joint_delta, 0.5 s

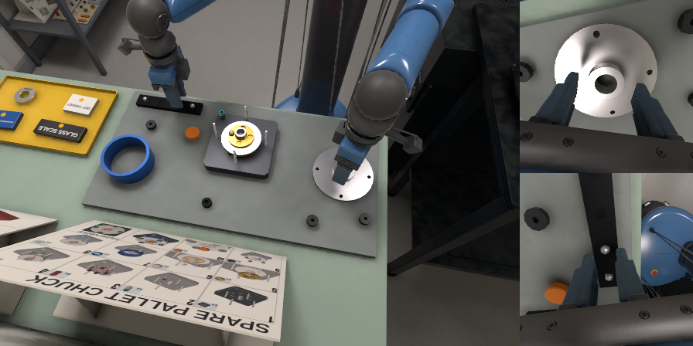R joints 17 -2 101 0 -99 -116, 411 -314 51, 0 0 -100, -99 -17 0, 25. L joints -14 10 88 0 -98 -91, 486 117 56, 0 0 -100, 97 -26 0, 65. Torso joints 811. Base. Camera 853 40 659, -44 -14 -89, -29 96 -1

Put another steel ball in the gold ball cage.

R501500472500528499500 B500500500
